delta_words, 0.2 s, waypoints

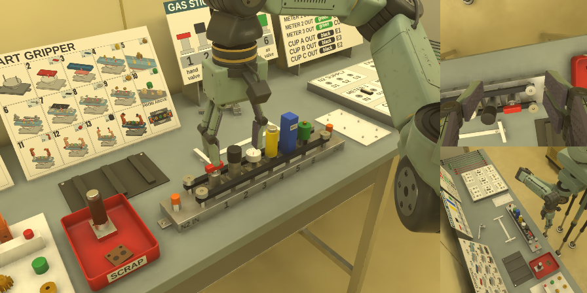R 12 325 498, -1 100 1, -91 -1 -41, 72. Base. Camera 526, -2 55 84, 100 4 0

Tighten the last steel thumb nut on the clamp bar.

R right 7 up 4 near 7 tipright 1 open 28 B500500500
